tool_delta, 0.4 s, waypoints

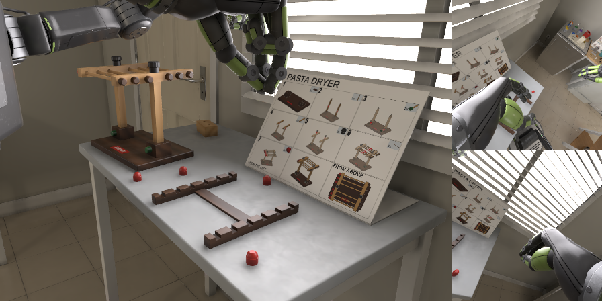R 40 61 410, 37 91 19, 81 -42 41, 0, tips 15 46 123, 23 51 126, 5 49 124, -10 43 56, -22 42 51. L -2 -15 769, -42 60 -68, -87 -47 12, 31, tips 14 -24 124, 24 -70 125, 7 -70 125, -10 -40 66, -21 -39 59. Base. Camera 401, 0 33 95, 100 0 0

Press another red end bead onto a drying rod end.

R494500502500500500500t502515493i498490496m501493496r500500500l500500500 L504496503500500500501t500500500m500500500r500500500l500500500
